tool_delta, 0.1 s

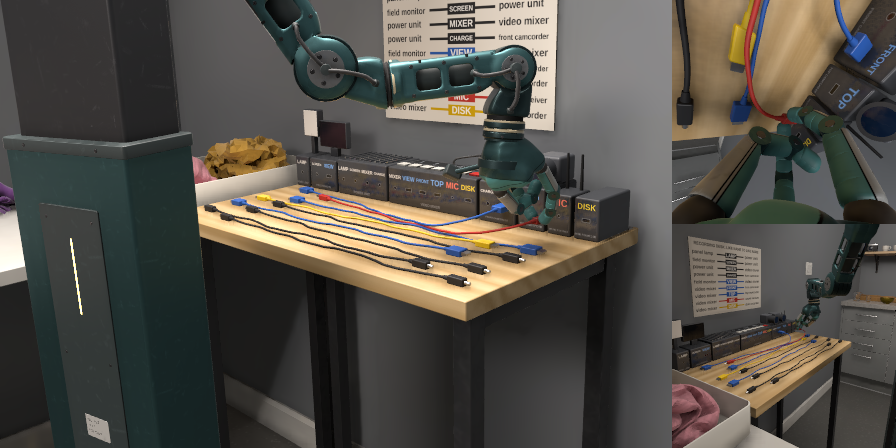R 297 308 1145, 42 84 33, 67 -54 52, 20, tips 0 29 105, 12 7 154, -11 6 154. Base. Camera 355, -1 26 97, 100 5 0

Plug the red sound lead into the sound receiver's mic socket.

R501507509500502497485i488493494m510494495 B500500500
